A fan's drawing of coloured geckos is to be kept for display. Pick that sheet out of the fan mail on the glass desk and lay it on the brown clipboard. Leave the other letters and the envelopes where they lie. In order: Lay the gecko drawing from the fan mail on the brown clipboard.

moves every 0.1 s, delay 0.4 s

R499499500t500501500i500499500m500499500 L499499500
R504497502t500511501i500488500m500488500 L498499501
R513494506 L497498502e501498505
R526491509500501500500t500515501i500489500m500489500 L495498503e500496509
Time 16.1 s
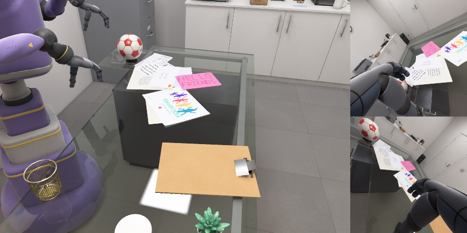C536 R418615463500600500585500552083t517489604i526592607m507592607e350565394 L409593555500600500415500448083t517511604i526408607m507408607e340585590

R538488511t500513500i500489500m500489500 L493499504e499497511
R544486513500501500500t500513500i500488500m500488500 L490499505e497499510
R544485513500502500500t500512500i500488500m500488500 L488499505
R544483514t500511500i500488500m500488500 L487498506
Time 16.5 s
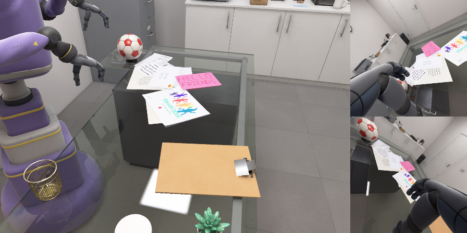C536 R425613465500600500585500552064t517501606i526580607m507580607e358567395 L408593556500600500415500448083t517511604i526408607m507408607e340584592

R546482515t500503500i500497500m500499500 L486498507
R545482514500501500500t501513497i500491497m500495498 L487499508
R542482512500502499500t500502500i500496500m500496500e539490517 L487499508
R542482512500502499500t500505499i500494499m500496499e531506524 L486499508
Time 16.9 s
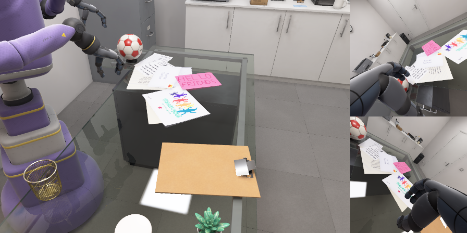C536 R445607471499600500586501550035t517516606i526566607m507566607e380565398 L404593558500600500415500448083t517511604i526408607m507408607e338584595

R543481513t500497501i500499501m500499501e527521535 L485499509e492499514
R545481515501501500500t500506499i500495499m500498500e529518539 L484499509e495491523
R545482516t500498501i500500501m500500501 L484499509e497487526
R545482515500501499500i500501500m500501500 L485499509e496489522
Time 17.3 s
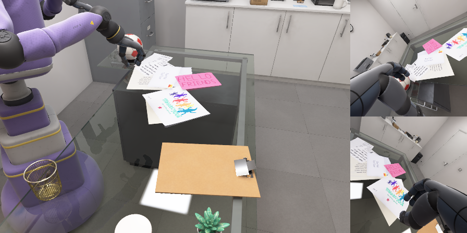C536 R465600476499600499588501548023t517522605i526560606m507560606e398563406 L398592561500600500415500448083t517511604i526408607m507408607e334586599

R545483515500502499500 L486499509e494492518
R545483515i500501500m500501500 L487499508e494493515
R546483515500501499500 L487499506e495494513
R546483514500502499500 L489498505e495495511
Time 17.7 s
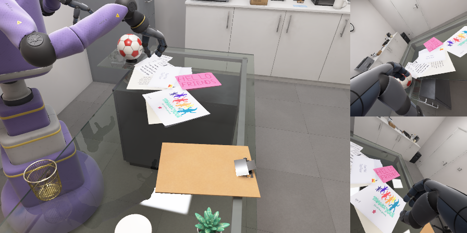C536 R485593482498600500588502547022t517522605i526559606m507559606e411567423 L392593565500600500415500448083t517511604i526408607m507408607e332582608

R542484513 L491499505e495496509
R537485511500501498500 L492499504e496497507
R529488509 L493499503e497498505
R521491507500501499500 L495498502
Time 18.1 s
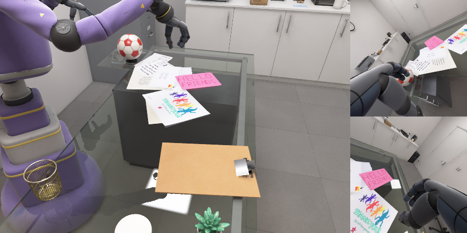C536 R506587489498600500589502545024t517521606i526560606m507560606e424561442 L387593568500600500415500448083t517511604i526408607m507408607e329579614

R510495504
L498499501
hold
R498498499
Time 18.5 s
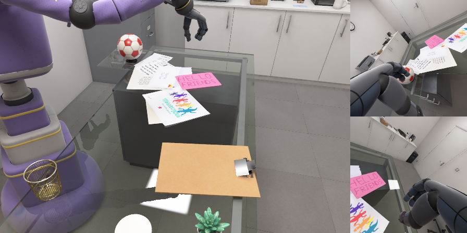C536 R520582493498600500590502544024t517521606i526560606m507560606e431550458 L385593569500600500415500448083t517511604i526408607m507408607e328578617

hold
hold
R497497500
R496496500 L497498500
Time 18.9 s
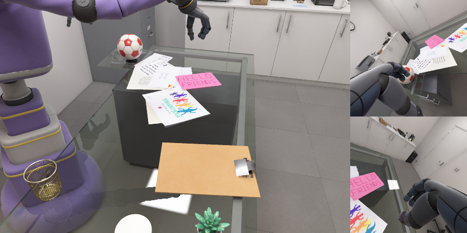C536 R520582493499600500590501544024t517521606i526560606m507560606e431549459 L385593570500600500415500448083t517511604i526408607m507408607e328579617

Le501497503
hold
L499499501
hold
hold
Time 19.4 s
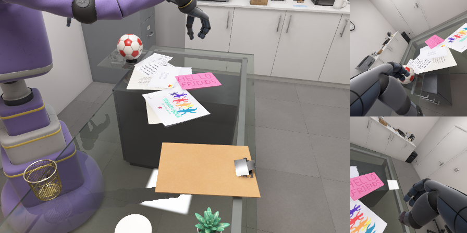C536 R520582493499600500590501544024t517521606i526560606m507560606e431549458 L384592570500600500415500448083t517511604i526408607m507408607e328578617

R498501500 L499502500
R498506499e501508503 L499506500e501507501
R498511499e501516503 L499511501e503511503
R498516500e502521502 L499515501e504514504
R499518500e502522502 L499518500e505514505
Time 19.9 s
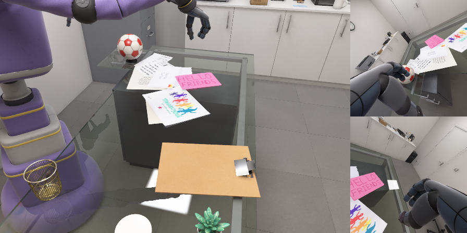C536 R520582493499600500590501544024t517521606i526560606m507560606e431549458 L385593570500600500415500448083t517511604i526408607m507408607e328578617

R498522500e502525501 L498522499e505515507
R498523500e502526501 L498524500e504515508
R498522500e502525501 L499523500e505514508
R498520500e502524501 L499520500e506513507
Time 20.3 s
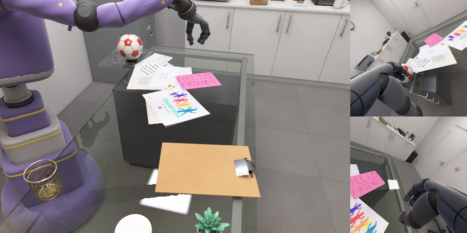C536 R520590493499600500590501544024t517521606i526560606m507560606e431558458 L385600570500600500415500448083t517511604i526408607m507408607e329584619

R498519500e503523501 L499519501e507513507
R498517501e503522501 L498518501e507513506
R498518501e503523501 L499518500e507513506
R498518500e503522501 L499518500e508512506
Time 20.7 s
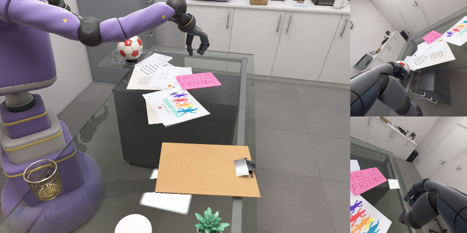C536 R520600493499600500590501544024t517521606i526560606m507560606e432570457 L385611570500600500415500448083t517511604i526408607m507408607e331590622

R498517499e503522501 L499518500e508512506
R498516500e503522501 L498517500e508512506
R499516500e504521501 L498517500e508512506
R499517500e504522501 L499518500e509512506
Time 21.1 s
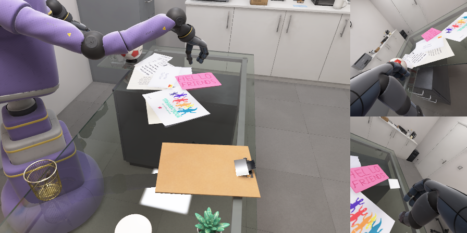C536 R520609493499600500590501544024t517521606i526560606m507560606e432581457 L385619570500600500415500448083t517511604i526408607m507408607e335596624

R498517500e504523500 L499518500e510512506
R498519500e504524500 L499519500e510511507
R498518500499500500500e504523501 L499518500e510511506
R498517500e504523501 L498517500e510511506
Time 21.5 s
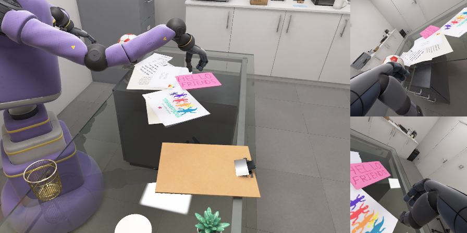C536 R520617493499600500590501544024t517521606i526560606m507560606e433591456 L385627570500600500415500448083t517511604i526408607m507408607e338601627

R498517500e504523500 L499518500e510511506
R499517500e504523500 L499518500e511511506
R499518500e504524500 L499519500499500501500e511510506
R498519501e504524500 L499519500e512510506
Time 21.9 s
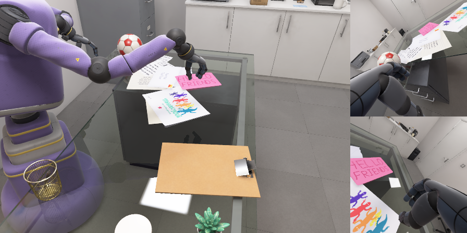C536 R520626493499600499590502544024t517521606i526560606m507560606e434602455 L385636570500600500415500448083t517511604i526408607m507408607e343606629

R498519501e504524500 L499520501e511512505
R498517500e504524500 L499521501e508518504
R498517500e504524500 L500523501499500502500e506523503
R498517500e504524499 L501524501e505525504
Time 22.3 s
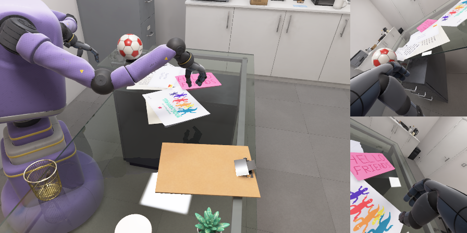C536 R520635493499600499590502544024t517521606i526560606m507560606e436613454 L385645570499600499415499448083t517511604i526408607m507408607e348611631

R498516500e504524499 L501524502499500502500e504526504
R498513500501500500500e505523500 L501520501499500502500e505525504
R498508500e505518500 L500514501499500501500e506520503
R498504499e504511500 L500508500e503512503
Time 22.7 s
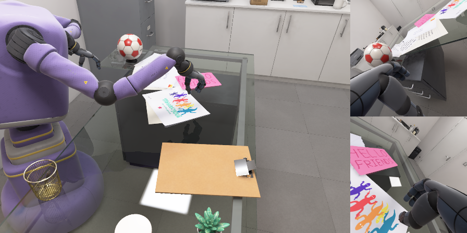C536 R520643493499600499590502544024t517521606i526560606m507560606e437624453 L385655570497600498415497448083t517511604i526408607m507408607e352620632

L499504500
R498498500
hold
L499500501
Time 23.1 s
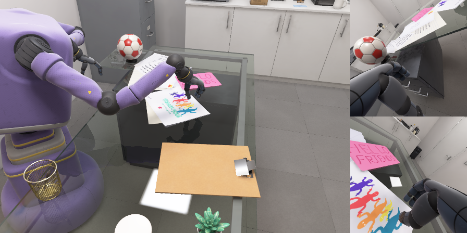C536 R520648493499600500590501544024t517521606i526560606m507560606e438632451 L386662571495600497415494448083t517511604i526408607m507408607e354629633

hold
R500500501
R503509503
R506518505
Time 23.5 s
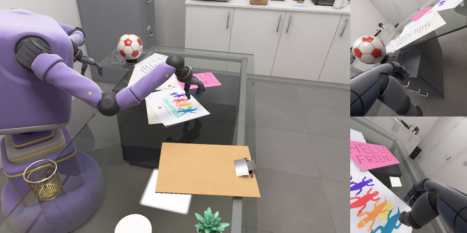C536 R520648493499600500590501544024t517521606i526560606m507560606e438632451 L386663571495600497415495448083t517511604i526408607m507408607e354629633

R505525504499500499500
R503526503
R500521503
R499512501
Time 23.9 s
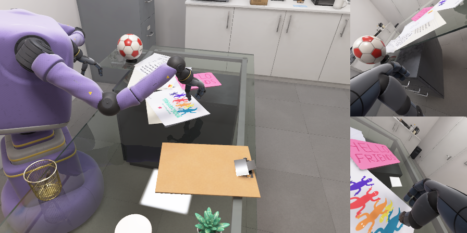C536 R522652494499600500590501544024t517521606i526560606m507560606e438633453 L386663571495600497415495448083t517511604i526408607m507408607e354629633

R498505500
R498503500
hold
hold
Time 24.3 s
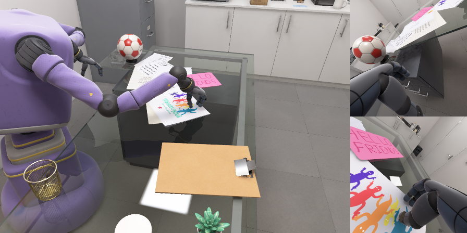C536 R523661495500600499590500544024t517520606i526560606m507560606e437636454 L386663571495600497415495448083t517511604i526408607m507408607e354629633

R498503500500500501500t500506500i500495500m500495500
R497503499
R497503499499500501500i500495500m500495500
R497503499t500506500i500495500m500495500
R496503499t500506500i500495500m500495500
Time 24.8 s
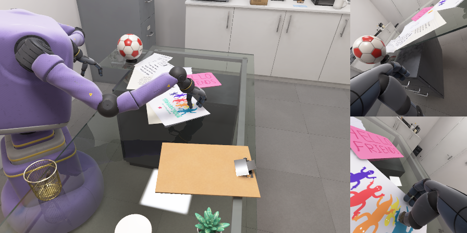C536 R523661495500600499590501544023t517521606i526559606m507559606e437636455 L386663571495600497415495448083t517511604i526408607m507408607e354629633

Rt500506499i500495500m500495500
R497503499t500507499i500495500m500495500
R497503499i500495500m500495500
R496504498t500505500i500495500m500495500
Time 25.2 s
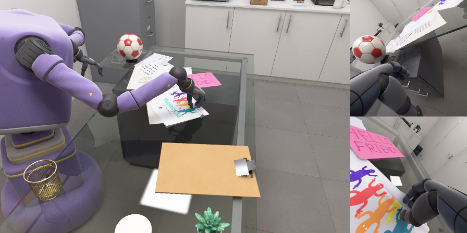C536 R522661495499600499590502544011t517526606i526553607m507553607e437636454 L386663571495600497415495448083t517511604i526408607m507408607e354629633

R496504498t500504500i500495500m500495500
Rt500505500i500495500m500499500
R497504499t500500499i500495500m500501500
Rt500500499i500494499
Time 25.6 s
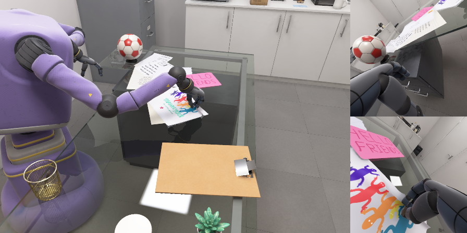C536 R522661494499600499590501544001t516531606i526547606m507547607e436636454 L386663571495600497415495448083t517511604i526408607m507408607e354629633

R497503499t500505499i500498499m500498499
R496496498t501511498i500496498m500497499
R495485498t501515495i500493496m500496498
R494469497t501516494i500491495
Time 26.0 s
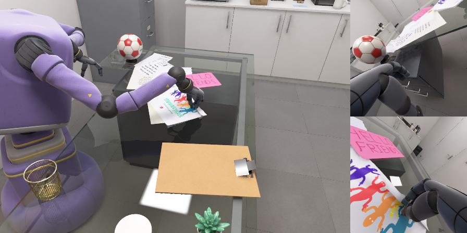C536 R521661494499600499590501544000t517530606i526545607m507545607e436636453 L386663571495600497415495448083t517511604i526408607m507408607e354629633

R491458496m500494497
R487450495501500499500
R483447494i500491496m500495498
R480446492
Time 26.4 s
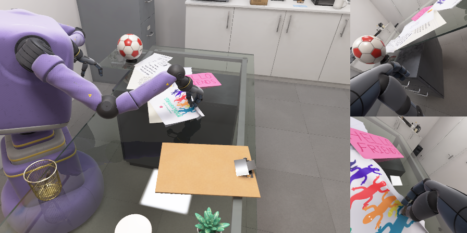C536 R520655493499600498590502544000t517533606i526546607m507546607e437635452 L386663571495600497415494448083t517511604i526408607m507408607e354629633

R479447490
R479453490
R479459491
R483468493
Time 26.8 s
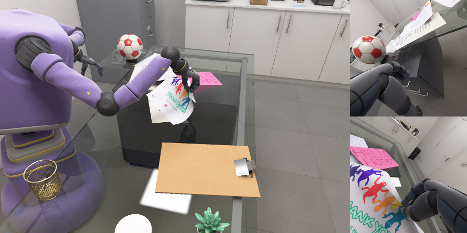C536 R514633491500600499590501544000t517534606i526545607m507545607e439629448 L386663571495600497415495448083t517511604i526408607m507408607e354629633

R490479496
R495489498
hold
R498498500
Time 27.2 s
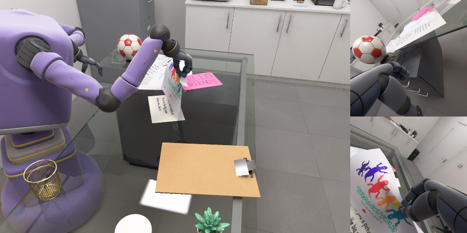C536 R506616487500600499590501544000t517534606i526545607m507545607e440622445 L386663571495600497415495448083t517511604i526408607m507408607e354629633

hold
hold
hold
hold
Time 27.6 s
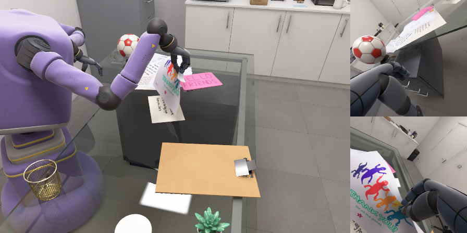C536 R505614486499600499590501544000t517534606i526545607m507545607e441621445 L386663571495600497415495448083t517511604i526408607m507408607e354629633

hold
hold
hold
R499499500500501500500
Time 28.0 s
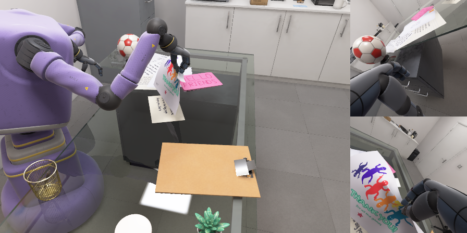C536 R504614486499600499590501544000t517534606i526545607m507545607e441621445 L386663571495600497415495448083t517511604i526408607m507408607e354629633

R499498496500504500500
R499498491500507500500
R499498485500511500500
R500498481500515500500
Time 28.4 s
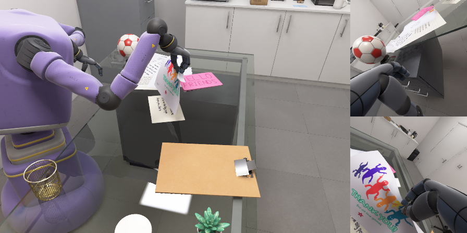C536 R505614486499600499590501543000t517534606i526545607m507545607e441621445 L386663571495600497415495448083t517511604i526408607m507408607e354629633

R500497478500517499500t501514495e496496487
R500497477500518499500e495492483
R499497478499518500500e496493487
R499498479500518500500e497496491
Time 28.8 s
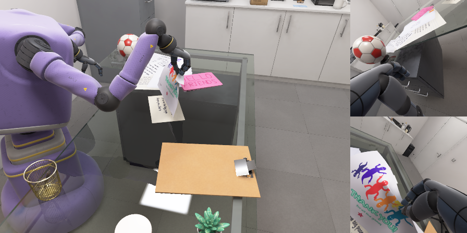C536 R505614480499600500596501528000t517534606i526545607m507545607e440621442 L386663571495600497415495448083t517511604i526408607m507408607e354629633

R499499478500518500500e496495489
R499498477500518500500e495491487
R499497477499518500500e496491490
R499498477499518500500e496491490
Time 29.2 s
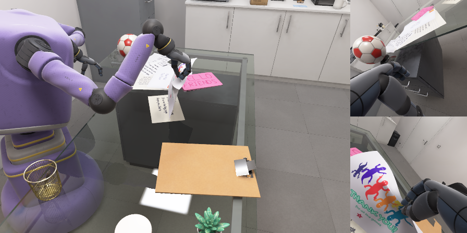C536 R505613470499600500600501501000t517534606i526545607m507545607e437619435 L386663571495600497415495448083t517511604i526408607m507408607e354630633

R499499478500518500500e496491490
R499498477500518499500e497492492
R499497477500518499500
R500498477500518500500
